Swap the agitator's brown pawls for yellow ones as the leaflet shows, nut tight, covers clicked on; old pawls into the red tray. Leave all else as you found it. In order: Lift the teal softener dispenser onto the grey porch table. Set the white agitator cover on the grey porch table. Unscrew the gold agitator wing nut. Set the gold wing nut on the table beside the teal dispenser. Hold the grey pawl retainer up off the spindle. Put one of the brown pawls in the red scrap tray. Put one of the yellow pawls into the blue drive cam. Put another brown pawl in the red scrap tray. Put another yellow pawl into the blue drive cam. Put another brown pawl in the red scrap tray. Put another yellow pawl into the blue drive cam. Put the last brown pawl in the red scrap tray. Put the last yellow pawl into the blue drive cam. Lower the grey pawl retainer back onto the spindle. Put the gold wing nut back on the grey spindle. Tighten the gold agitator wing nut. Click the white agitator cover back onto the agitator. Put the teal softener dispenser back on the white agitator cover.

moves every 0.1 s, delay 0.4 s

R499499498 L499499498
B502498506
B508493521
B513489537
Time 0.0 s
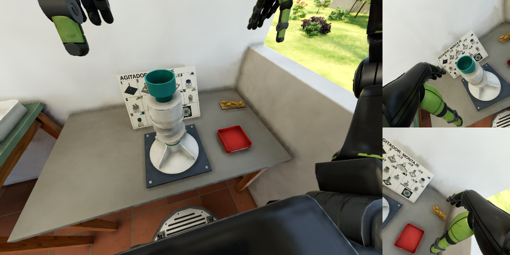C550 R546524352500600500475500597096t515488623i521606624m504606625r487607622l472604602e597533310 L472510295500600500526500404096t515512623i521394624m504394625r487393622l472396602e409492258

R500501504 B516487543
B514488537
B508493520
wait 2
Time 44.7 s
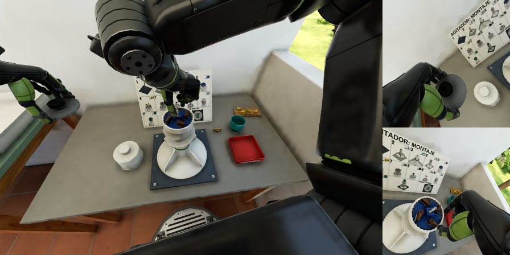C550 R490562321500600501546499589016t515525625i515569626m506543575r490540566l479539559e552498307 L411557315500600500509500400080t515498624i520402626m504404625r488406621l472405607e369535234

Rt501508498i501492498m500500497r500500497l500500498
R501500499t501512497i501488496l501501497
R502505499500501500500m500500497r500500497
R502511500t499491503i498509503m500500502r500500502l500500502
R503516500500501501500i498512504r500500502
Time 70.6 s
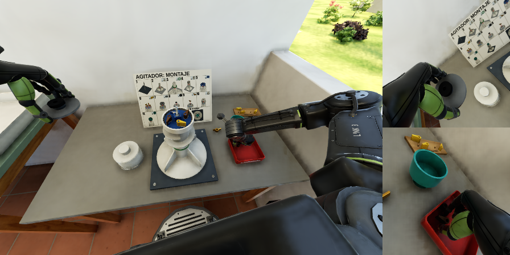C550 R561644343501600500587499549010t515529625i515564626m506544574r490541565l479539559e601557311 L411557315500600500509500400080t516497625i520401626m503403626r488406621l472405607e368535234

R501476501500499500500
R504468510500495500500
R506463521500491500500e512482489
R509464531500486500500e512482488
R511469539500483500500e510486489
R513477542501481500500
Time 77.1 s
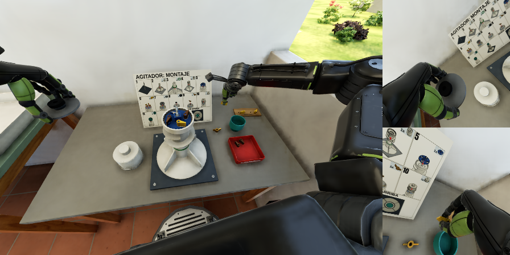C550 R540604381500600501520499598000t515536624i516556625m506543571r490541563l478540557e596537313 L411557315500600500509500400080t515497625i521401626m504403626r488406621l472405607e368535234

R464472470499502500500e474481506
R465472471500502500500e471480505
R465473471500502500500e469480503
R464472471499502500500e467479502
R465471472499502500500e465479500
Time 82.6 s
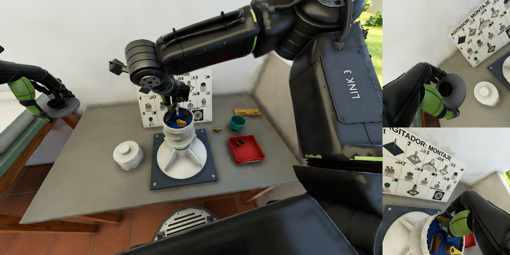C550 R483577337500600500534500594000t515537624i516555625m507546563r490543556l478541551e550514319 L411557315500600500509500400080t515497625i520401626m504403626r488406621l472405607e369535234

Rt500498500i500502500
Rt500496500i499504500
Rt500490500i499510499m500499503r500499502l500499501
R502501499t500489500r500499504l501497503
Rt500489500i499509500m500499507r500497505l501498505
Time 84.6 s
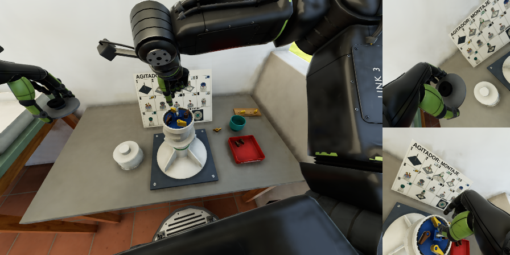C550 R483565336500600500504500600013t515527624i515567626m507543574r490540566l479539559e559511317 L411557315500600501509500400080t515497625i520401626m504403626r488406621l472405607e369535234

R500495495500482500500
R500496495500481500500
R499498494500481501500
R499500493500482501500
R500502492500482500500e510508501
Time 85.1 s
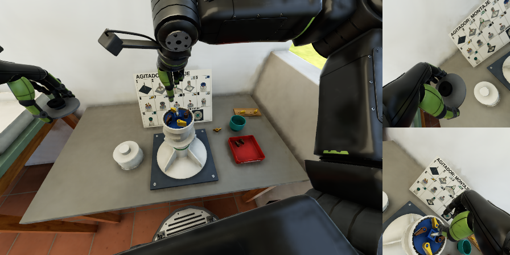C550 R482560334500600500468500595012t515527624i515566626m507543574r490540566l479539559e567513317 L411557315500600500509500400080t515497625i521401626m504403626r488406621l472405607e369535234

R500504492500481500500e510509501
R499505492500481500500e509512503
R499506492500481500500e507513504
R499506492500482501500e506512503
R500506492500482501500
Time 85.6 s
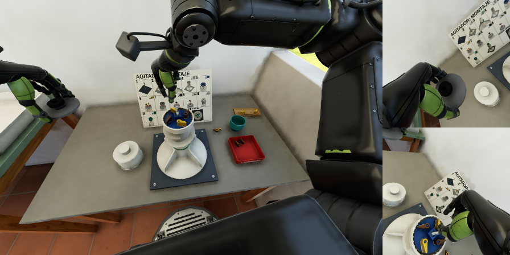C550 R481560331500600500436500577012t515527624i515566626m507543574r490540566l479539559e573518318 L411557315500600500509500400080t515497625i521401626m504403626r488406621l472405607e369535234

R500509493500485500500
R500515495500491500500
R501519497499496500500
R502520499
R502520499
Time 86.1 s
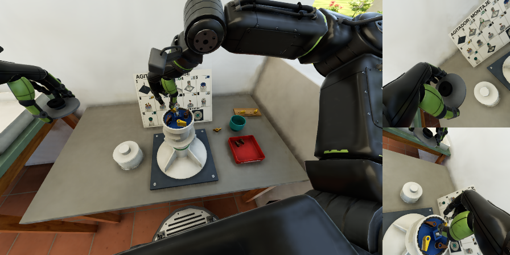C550 R480563327499600501413499549012t515527624i515566626m507543574r490540566l479539559e577525319 L411557315500600500509500400080t515497625i521401626m504403626r488406621l472405607e369535234

R501519499
R501513500
Lt500479499i498510502m502511500
R501500499
hold
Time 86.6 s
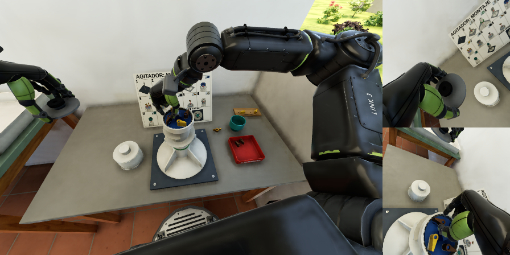C550 R479574326500600500409500542012t515527624i515566626m507543574r490540566l479539559e578531321 L411557315500600500509500400080t515497625i521401626m504403626r488406621l472405607e368535234

hold
hold
Rt500504501i501494500
hold
Rt500504500i501493500
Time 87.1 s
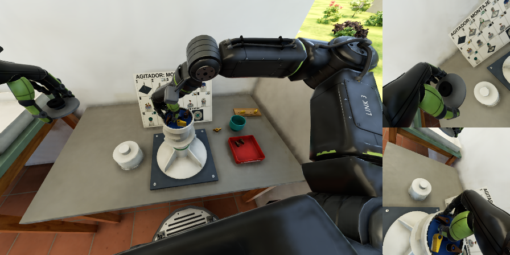C550 R479577326499600500409500542012t515527624i515566626m507543574r490540566l479539559e578533322 L411557315500600500509500400080t515497625i520401626m504403626r488406621l472405607e368535234

Rt500506500i500494500
Rt500506500i500494500
Rt500505500i501494500
Rt500504499i501494499
Rt500504498i501495498m500500499r500500499l500500499
Rm500500497r500500498
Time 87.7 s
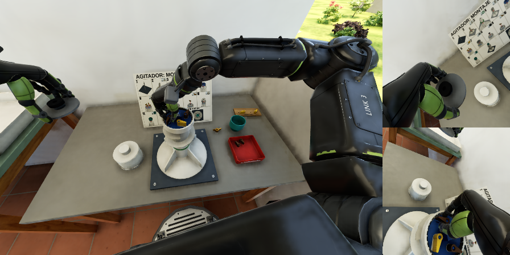C550 R479577326500600500409500542002t515533625i516558626m507543574r490540566l479539559e578533322 L411557315500600500509500400080t515497625i520401626m504403626r488406621l472405607e369535234

Rl500501498
R501497499t501504499i500497499m500500497r500500498
R501489499
R501480499
R501474499501504500500e499484496
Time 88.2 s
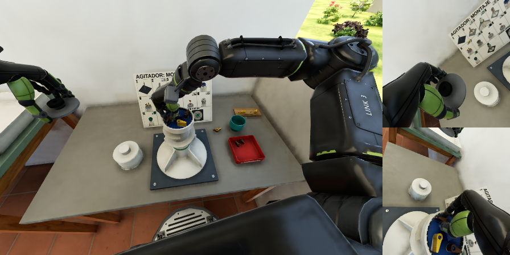C550 R479577326500600500409500542000t515535624i516556626m507543573r490540565l479539558e578533322 L411557315500600500509500400080t515497625i520401626m504403626r488406621l472405607e369535234

R502471499500508500500e498480494
R503470499500513500500e497478493
R506471500500517500500
R513476502500519500500
R520484502500519500500
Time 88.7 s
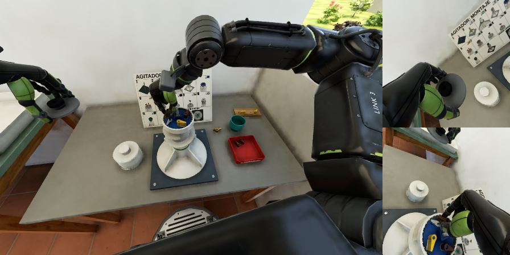C550 R479569326499600500411499545000t515535624i516556626m507543571r490540563l479540557e578529321 L411557315500600500509500400080t515497625i520401626m504403626r488406621l472405607e368535234

R526490503500519500500
R529493503500519500500
R530495504500519500500
R531497505500519499500
R531498504500519499500e516495488
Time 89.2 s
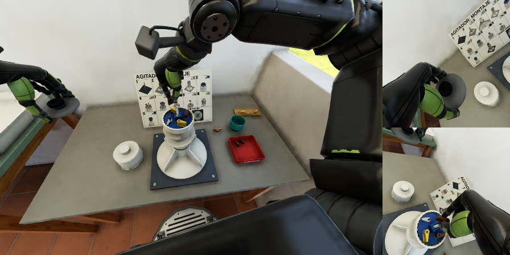C550 R486557327499600500431499572000t515535624i516556626m507543571r490540563l479540557e579519316 L411557315500600500509500400080t515497625i520401626m504403626r488406621l472405607e369535234

R531498503500519500500
R532497502501519500500
R533498503500519499500
R533499504500519499500
R532499504500519499500
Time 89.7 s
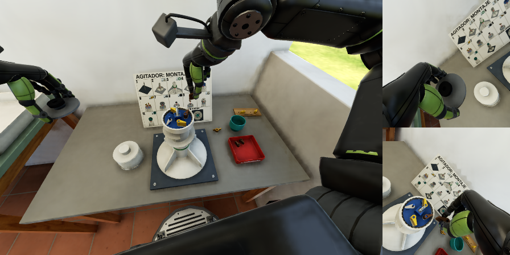C550 R502555329499600500461499592000t515535624i516556626m507543571r490540563l479540557e588517310 L411557315500600500509500400080t515497625i520401626m504403626r488406621l472405607e368535234

R532500504500519499500
R532500504500519500500e513501489
R532500504500519500500
R532499503500519499500
R531499504500519499500
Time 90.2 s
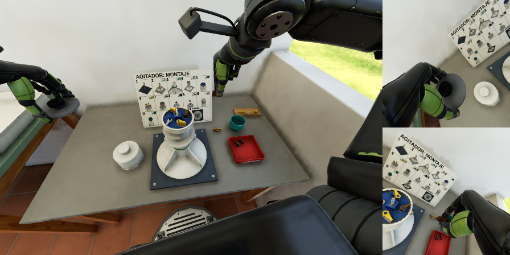C550 R520555332500600501498499600000t515535624i516556626m507543571r490540563l479540557e596518305 L411557315500600500509500400080t515497625i520401626m504403626r488406621l472405607e368535234

R531499505500519500500e510500489
R532499505500519500500e511495484
R533499504500519499500e510494483
R532499504500519499500e509495485
R532500504500519500500e509499488
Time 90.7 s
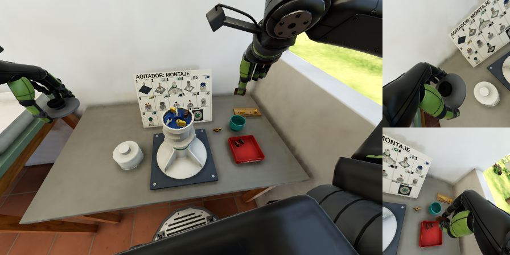C550 R538555334500600501534499594000t515535624i516556626m507543571r490540563l479540557e603520300 L411557315500600500509500400080t515497625i520401626m504403626r488406621l472405607e368535234

R532504504500519500500e509506492
R532509504500519499500e509510495
R531517505500519499500
R529527505500518499500
R523539503500514499500
